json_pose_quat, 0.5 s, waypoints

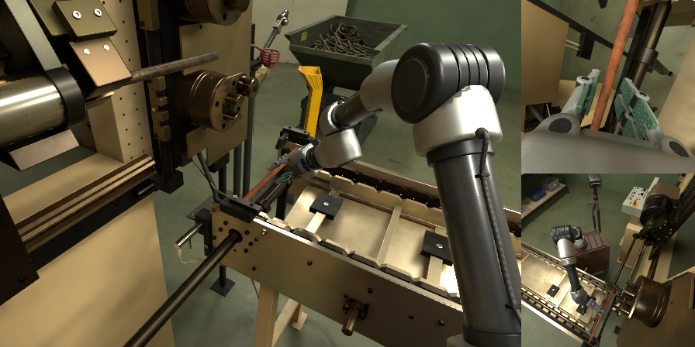R 993 -56 936, 65 39 -65, -47 -46 -75, 36. Camera 197 264 1486, 79 -26 -55, -27 -96 6
{"arm": {"position": [0.993, -0.056, 0.936], "rotation": [0.348, -0.823, 0.383, -0.236], "gripper": 0.036}}

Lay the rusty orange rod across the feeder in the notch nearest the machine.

{"arm": {"position": [0.954, -0.095, 1.003], "rotation": [0.349, -0.821, 0.384, -0.237], "gripper": 0.078}}
